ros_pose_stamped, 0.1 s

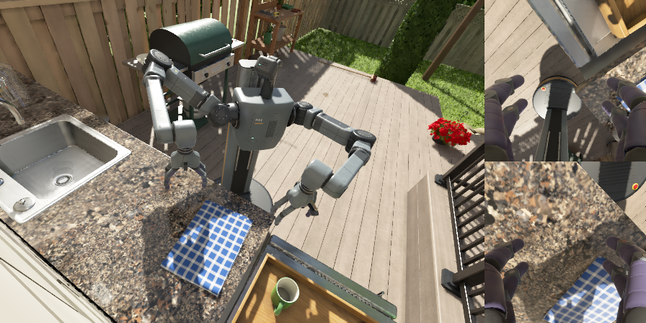R 354 -423 83, 3 -1 -100, 8 100 -1, 132, tips 22 -76 176, 22 76 176, -22 76 176, -22 -76 176. L 583 -15 77, -5 -2 -100, 9 -100 1, 133, tips 22 76 176, 22 -76 176, -22 -76 176, -22 76 176. Camera 1010 -460 864, -66 28 -69, 26 96 14
right_pose: {position: {x: 0.3537, y: -0.4235, z: 0.0828}, orientation: {x: 0.041, y: 0.999, z: -0.007, w: 0.016}}
right_gripper: {position: 0.1322}
right_thumb: {thumb_x: 0.0221, thumb_y: -0.0758, thumb_z: 0.1762}
right_index: {index_x: 0.0221, index_y: 0.0756, index_z: 0.1764}
right_middle: {middle_x: -0.0221, middle_y: 0.0756, middle_z: 0.1764}
right_ring: {ring_x: -0.0221, ring_y: -0.0756, ring_z: 0.1764}
left_pose: {position: {x: 0.5825, y: -0.0151, z: 0.0767}, orientation: {x: 0.999, y: 0.044, z: -0.023, w: 0.008}}
left_gripper: {position: 0.1326}
left_thumb: {thumb_x: 0.0221, thumb_y: 0.0759, thumb_z: 0.1761}
left_index: {index_x: 0.0221, index_y: -0.0759, index_z: 0.1762}
left_middle: {middle_x: -0.0221, middle_y: -0.0759, middle_z: 0.1762}
left_ring: {ring_x: -0.0221, ring_y: 0.0757, ring_z: 0.1762}

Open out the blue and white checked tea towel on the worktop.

right_pose: {position: {x: 0.3655, y: -0.4325, z: 0.0836}, orientation: {x: 0.075, y: 0.996, z: -0.012, w: 0.035}}
right_gripper: {position: 0.1177}
right_thumb: {thumb_x: 0.0221, thumb_y: -0.0708, thumb_z: 0.1762}
right_index: {index_x: 0.0221, index_y: 0.0646, index_z: 0.1764}
right_middle: {middle_x: -0.0221, middle_y: 0.0646, middle_z: 0.1764}
right_ring: {ring_x: -0.0221, ring_y: -0.0646, ring_z: 0.1764}
left_pose: {position: {x: 0.5803, y: -0.0342, z: 0.0756}, orientation: {x: 0.995, y: 0.083, z: -0.045, w: 0.019}}
left_gripper: {position: 0.1179}
left_thumb: {thumb_x: 0.0221, thumb_y: 0.0715, thumb_z: 0.1762}
left_index: {index_x: 0.0221, index_y: -0.0649, index_z: 0.1762}
left_middle: {middle_x: -0.0221, middle_y: -0.0649, middle_z: 0.1762}
left_ring: {ring_x: -0.0221, ring_y: 0.0647, ring_z: 0.1762}
